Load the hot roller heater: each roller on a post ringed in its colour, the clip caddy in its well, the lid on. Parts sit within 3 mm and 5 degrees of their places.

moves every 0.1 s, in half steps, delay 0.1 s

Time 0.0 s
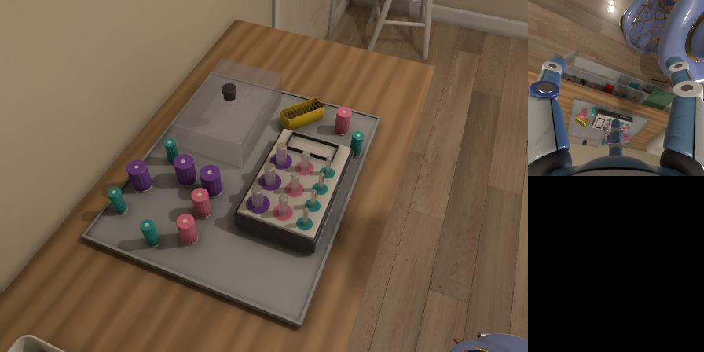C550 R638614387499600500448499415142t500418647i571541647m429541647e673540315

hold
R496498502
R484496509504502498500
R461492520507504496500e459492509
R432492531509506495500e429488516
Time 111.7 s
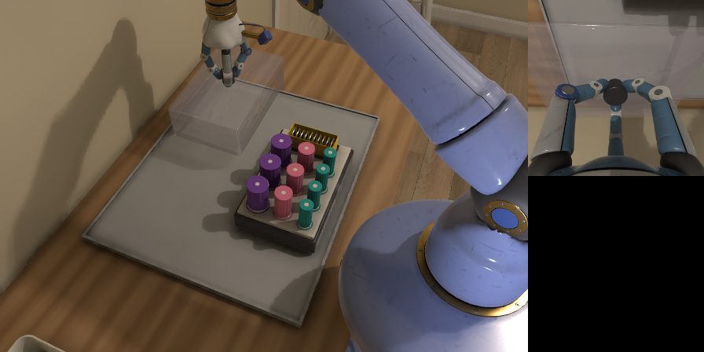C550 R479654449499600500421499439021t500480645i515510646m484509646e521565383

R519430471498500501500e515444469
R527438462
R535448448497500499500
R543458437
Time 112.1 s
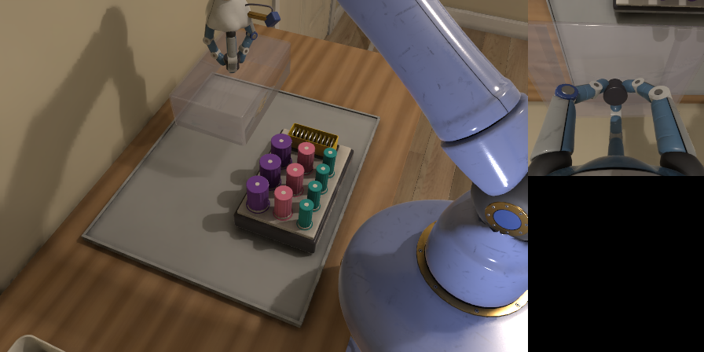C550 R484641442498600500421499439021t500480645i515510646m484509646e525551374

R552464428497500499500
R560466423495498498500
R563470415
R561476412i471480477
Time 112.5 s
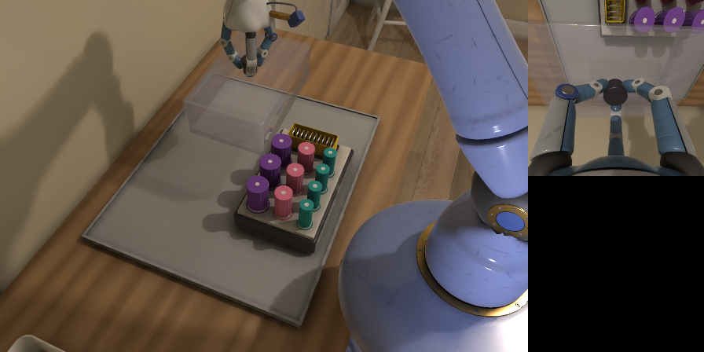C550 R495633426498600498421497439021t500480645i515510646m485509646e535536362

R560482410496500500500
R562486413495500498500
R556496423
R548506437496500497500
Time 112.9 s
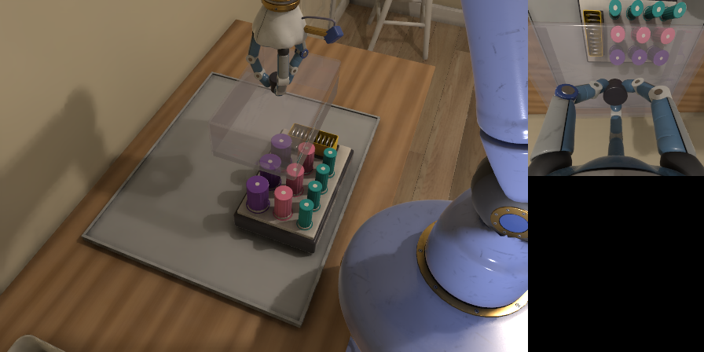C550 R508630407498600496421496439021t500480645i515509646m485509646e549526350

R532518459
R518524479
R507518492497498499500
R501508497
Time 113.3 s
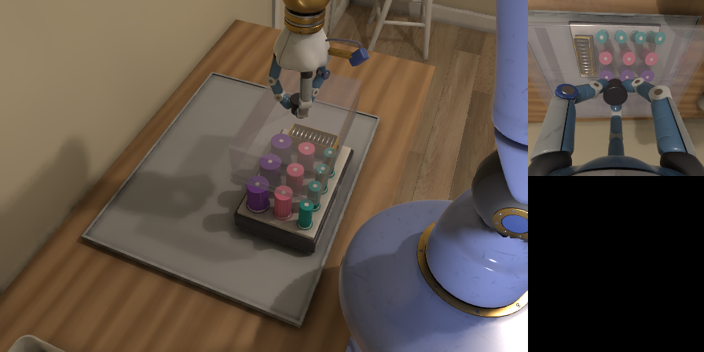C550 R514635399499600495421496439021t500480645i515509646m485509646e551524348

R502502499
hold
Rm529482478
hold
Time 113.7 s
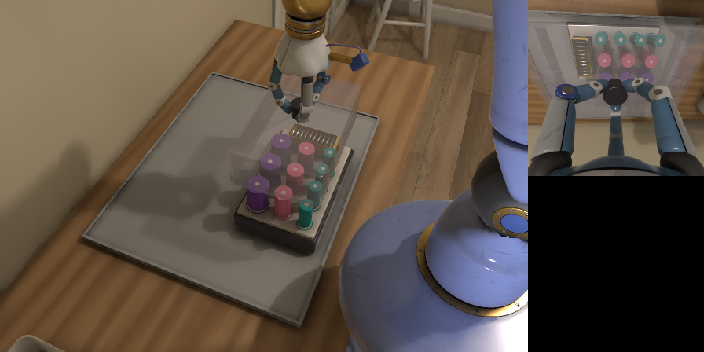C550 R514635399499600494421495438021t500480645i515509646m485509646e551525348

hold
R496506502498502496500
R496520505495504496500
R493546504
R494564501e456522524
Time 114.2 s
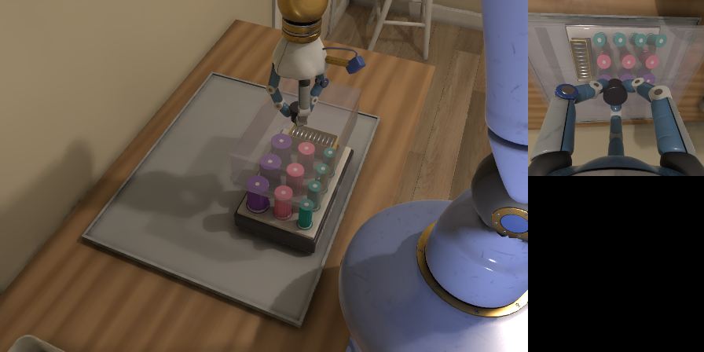C550 R513641400501600492420495440021t500480645i515509646m485509646e546527352

R499562498e461522521
R501546497
R504526498
R502508499
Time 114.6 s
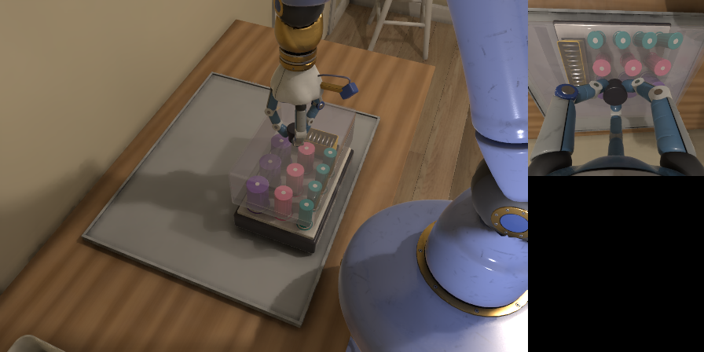C550 R513652400500600492420495440021t500480645i515509646m485509646e540531355

hold
hold
R503506501
R504512500498500501500
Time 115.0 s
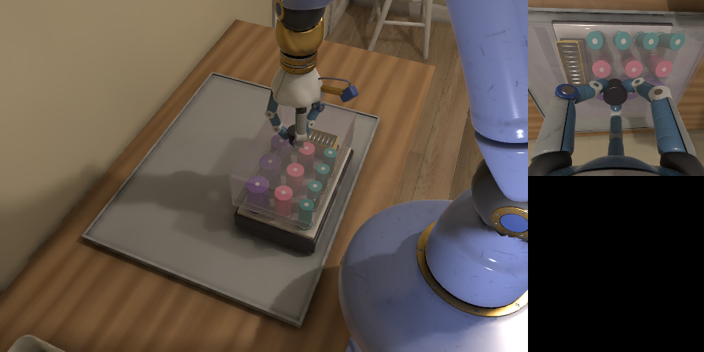C550 R514653399500600492420495440021t500480645i515509646m485509646e540531356

R503512501
R502508499
R502502492
R505500484
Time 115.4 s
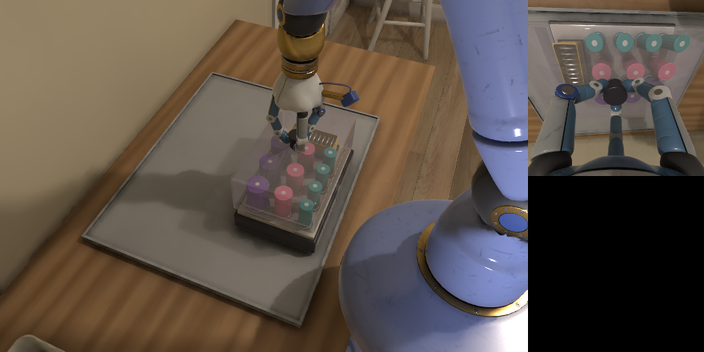C550 R514655399500600491420495440021t500480645i515509646m485509646e539532357

R506502485503500501500
R504506491504500503500
R503510494504500503500
R505510497505500502500
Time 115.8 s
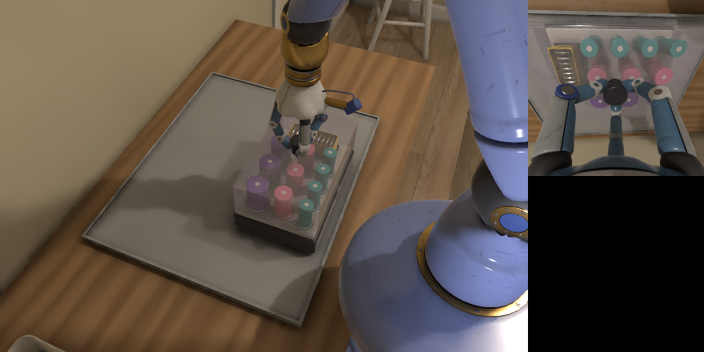C550 R515657397499600494420495440021t500480645i515509646m485509646e540531356

R504510500504500503500i471480477m529481477
R503506501502500504500
R501506502
hold
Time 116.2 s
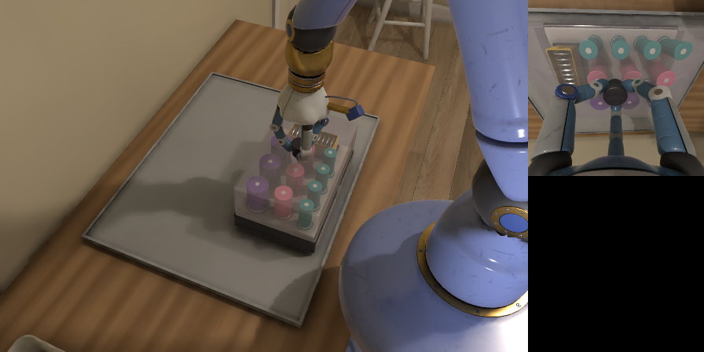C550 R515658397497600496421495439021t500480645i515509646m485509645e541531356

hold
R501508502t500512495i484489491m516489491
Rt500499500i499500500m501500500
R503508501i501500500m499500500
Rt500498500i501500500m499500500
Rt500498500i501500500m499500500
R502502499t500497501i502500500m498500500
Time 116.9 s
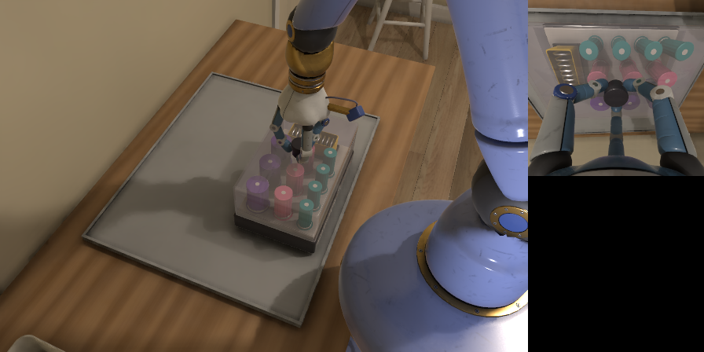C550 R516658397497600496421495439025t500478645i517511646m483511646e541531356

R502492499t500489501i511505500m490505500
R500478500t500480501i518509499m483509500
R498458501t500479501i518510500m480511500
R498442501t500481500i517510500m482510500
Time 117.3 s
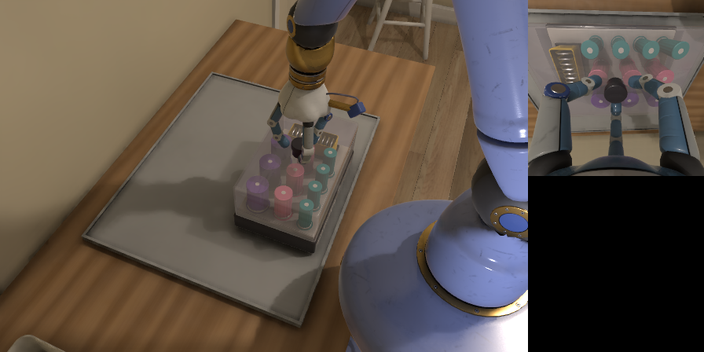C550 R515653397497600496421495439058t500461646i531518646m469518646e543529354

R497428504t500483500i515509500m484509500
R497422504t500485500i514508500m486508500
R498428501t500491500i510506500
R499446498t500497500m495503500
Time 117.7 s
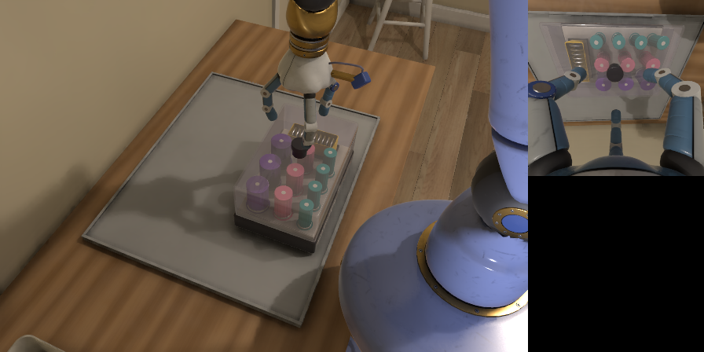C550 R515638397497600496421495439096t500442646i548528647m452528646e552524347

R500466500
R501482502
R501492502
hold
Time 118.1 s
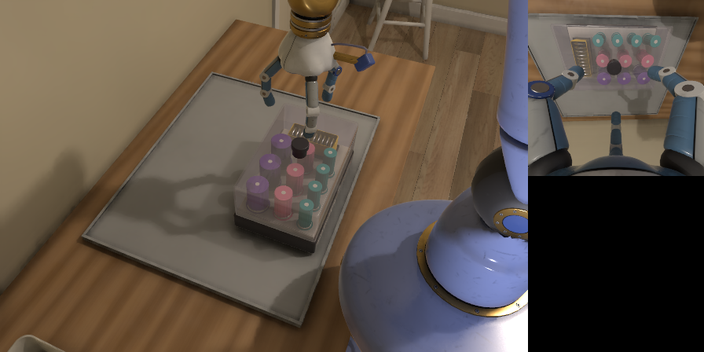C550 R515633397497600496421495439099t500442646i550529647m450529646e555523345

hold
hold
hold
hold
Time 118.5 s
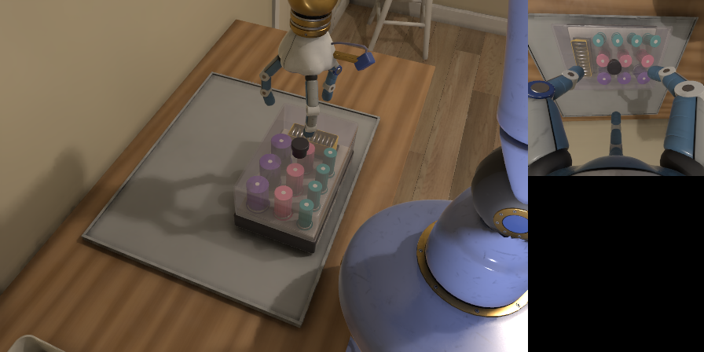C550 R515633397497600496421495439099t500442646i550529647m450529646e555523345

hold
hold
hold
hold
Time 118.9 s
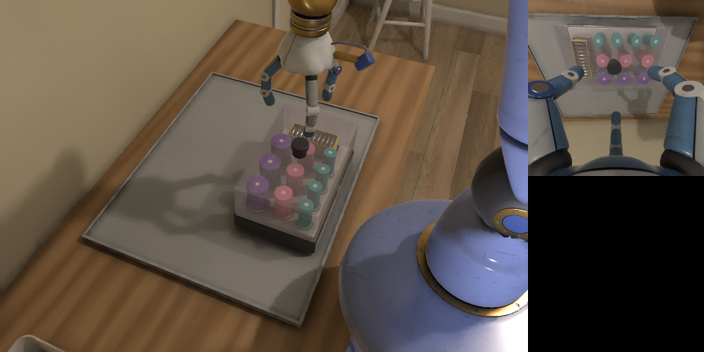C550 R515633397497600496421495439099t500442646i550529647m450529646e555523345

done
